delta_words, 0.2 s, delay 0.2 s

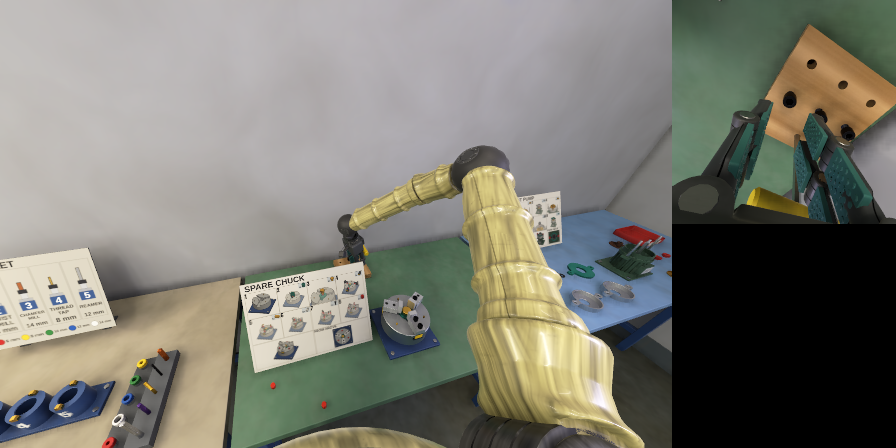R 98 732 762, 22 97 12, -52 1 85, 34. Base. Camera 834, 0 57 82, 100 0 0

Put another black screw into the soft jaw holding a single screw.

R right 1 down 4 tipaway 0 B500500500
